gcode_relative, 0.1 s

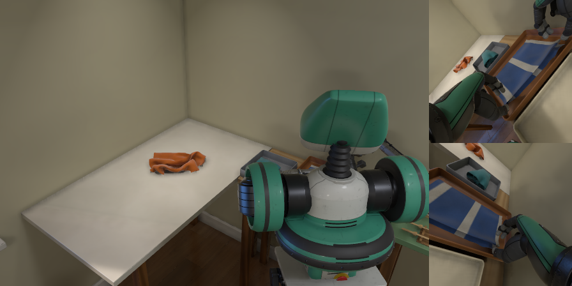R 593 -295 79, 6 4 -100, 77 63 7, 28, tips 15 25 125, 24 68 126, 6 69 126, -10 40 66, -21 39 60. L 434 -149 77, 6 3 -100, -88 -47 -7, 29, tips 15 -25 124, 24 -68 126, 6 -69 125, -10 -40 66, -21 -40 59. Base. Camera -786 404 1072, 85 -7 -51, -8 -100 0

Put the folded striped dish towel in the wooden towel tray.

T1 G91 G1 X-0.7 Y-0.6 Z2.3 A0.0 B0.0 C0.0 S28.3
T2 G91 G1 X-0.6 Y-0.9 Z2.5 A0.0 B0.0 C0.0 S28.6
